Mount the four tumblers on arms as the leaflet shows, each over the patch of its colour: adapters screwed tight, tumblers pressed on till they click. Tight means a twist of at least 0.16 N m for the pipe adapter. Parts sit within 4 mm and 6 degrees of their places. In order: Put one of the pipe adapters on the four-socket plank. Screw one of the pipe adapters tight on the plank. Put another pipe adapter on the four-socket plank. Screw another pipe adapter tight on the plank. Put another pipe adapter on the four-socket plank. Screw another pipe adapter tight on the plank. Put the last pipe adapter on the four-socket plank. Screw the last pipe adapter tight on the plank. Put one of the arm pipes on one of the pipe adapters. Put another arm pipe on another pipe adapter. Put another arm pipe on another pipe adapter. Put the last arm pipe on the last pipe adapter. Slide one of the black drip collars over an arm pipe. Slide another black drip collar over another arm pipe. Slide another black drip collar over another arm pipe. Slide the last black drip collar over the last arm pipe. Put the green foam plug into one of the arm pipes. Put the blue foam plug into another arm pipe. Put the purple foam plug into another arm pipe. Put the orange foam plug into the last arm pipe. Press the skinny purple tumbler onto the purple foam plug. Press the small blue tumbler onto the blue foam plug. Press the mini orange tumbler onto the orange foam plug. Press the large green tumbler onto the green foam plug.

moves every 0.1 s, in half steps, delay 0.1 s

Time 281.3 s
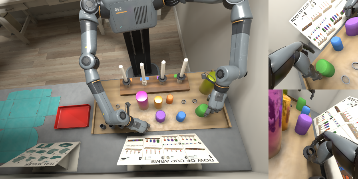C563 R482730296507599509590498457015t517524623i525568624m506544572r487540564e416652370 L576704315500600500526500597053t517501623i528407625m506457575r487460566e598611412

Rm500500497r500500497
R500496500t502509499i499491498m500500497r500500497
R498480501t502511498i499489497m500500497r500500497
R498460501500496500500t502512497m500500497
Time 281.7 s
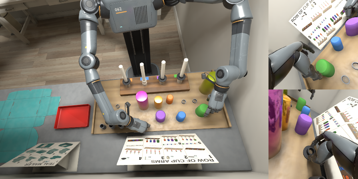C563 R482729297507599509590498457015t516525623i525568624m506544569r487540561e416652370 L576703315500600500526500597053t517501623i528407625m506457575r487460566e598611412

R501436502500490500500t502513497i499488497m500500497r500501498
R501414502500482500500m500500497
R500396500500474500500
R501384502500470500500m500501499r500501499
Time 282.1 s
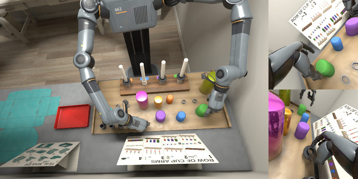C563 R482717297506599509593498464014t515526623i525567625m506544565r487541558e411645368 L575703315500600500526500597053t517501623i528407625m506457575r487460566e598611412

R501378502500466500500
R501376502503462501500
R502376504503460501500
R505378511500460500500
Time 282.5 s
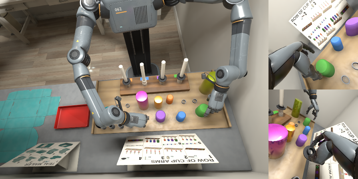C563 R482692297503599510599498487014t515526623i525567625m506545564r487542557e411634364 L575703315500600500526500597053t517501623i528407625m506457575r487460566e598611412

R508384527500458500500
R511392550500456500500
R514412577501456502500
R516434596503458501500
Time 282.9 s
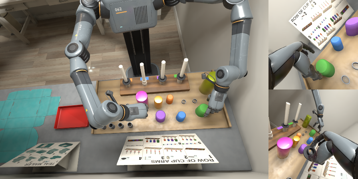C563 R484667302500599510598498518014t515526623i525567625m506545564r487542557e415622362 L576704315500600500526500597053t517501623i528407625m506457575r487460566e598611412

R519456609503458501500
R522472617503458501500
R524484620503458501500
R522492621502460499500t504512498i499487497r500501499
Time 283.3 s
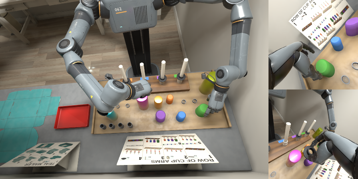C563 R488656324496599510588499547014t515526623i525567625m506545564r487542557e408618363 L575703315500600500526500597053t517501623i528407625m506457575r487460566e598611412

R523494623502460499500
R522494621503462501500
R523494612503468501500
R521496602502474499500
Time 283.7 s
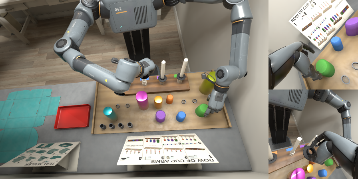C563 R492654349493599508572499570015t516525624i525567625m506545564r486543556e405618364 L575703315500600500526500597053t517501623i528407625m506457575r487460566e598611412

R518498586502480499500
R512500569502484499500
R507510541503490501500
R503518516
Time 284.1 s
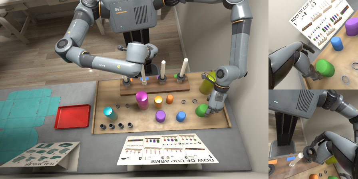C563 R496653368492599507560499580015t517525624i525567625m506545564r486543556e406618363 L576704315500600500526500597053t517501623i528407625m506457575r487460566e598611412

R500516504502498499500
hold
hold
hold
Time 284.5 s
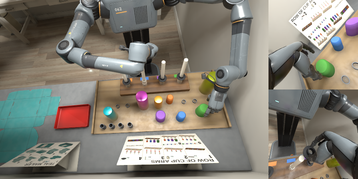C563 R496656370492599508558499582015t517525624i525567625m506545564r486543556e406620363 L576704315500600500526500597053t517501623i528407625m506457575r487460566e598611412

R492498497
R483500492
R475502487
R470502487
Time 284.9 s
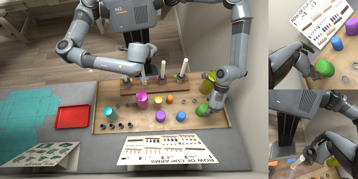C563 R495656369492599508558499582015t517525624i525567625m506545564r486543556e405620364 L576704315500600500526500597053t517501623i528407625m506457575r487460566e598611412

R474504490
R483506492
R491508495
R495508498
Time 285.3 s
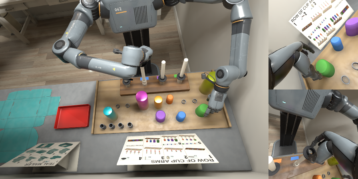C563 R490657367492599508558498582015t517525624i525567625m506545564r486543556e401620365 L575703315500600500526500597053t517501623i528407625m506457575r487460566e598611412

R497510499
R500514500
R500516500
R500518500501500502500
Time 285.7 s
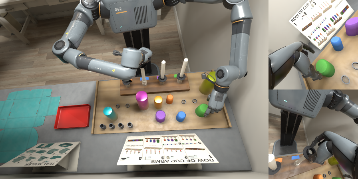C563 R489660367492599508558498582015t517525624i525567625m506545564r486543556e400621365 L576704315500600500526500597053t517501623i528407625m506457575r487460566e598611412

R502520499504500509500
R504524498507500517500
R506526498508500523500
R506532498509500526500
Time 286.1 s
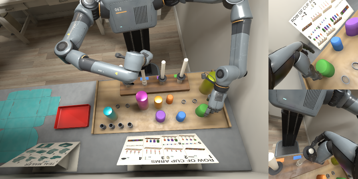C563 R489664367485598511558500582015t517525624i525567625m506545564r486543556e403623364 L575703315500600500526500597053t517501623i528407625m506457575r487460566e598611412

R507546497516500537500
R509558496519500544500
R506560498509500525500
R500560500497500497500
